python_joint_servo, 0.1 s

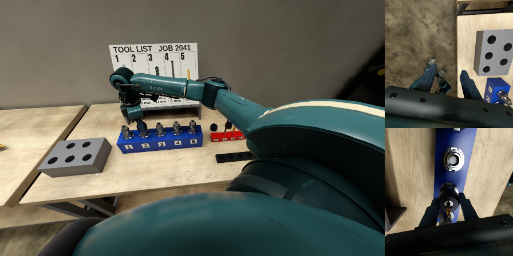R joints 74 26 -71 79 -106 98 153, 539 -138 941, 0 1 -100, -97 24 0, 42. L joints 92 49 -79 92 -88 103 -97, 493 266 1052, 0 0 -100, 64 -77 0, 50. Torso joints 406. Base. Head -40 46. Camera 91 -52 1336, 53 -45 -72, -64 -76 0
right.servo_j([1.296, 0.462, -1.238, 1.373, -1.851, 1.712, 2.663])
right.gripper.move(0.042)
left.servo_j([1.608, 0.863, -1.376, 1.613, -1.538, 1.793, -1.688])
left.gripper.move(0.050)
torso.move(0.406)
base.move(0.000, 0.000, 0.000)
head.move(-0.700, 0.798)

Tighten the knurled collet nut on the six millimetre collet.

right.gripper.move(0.064)
head.move(-0.699, 0.798)
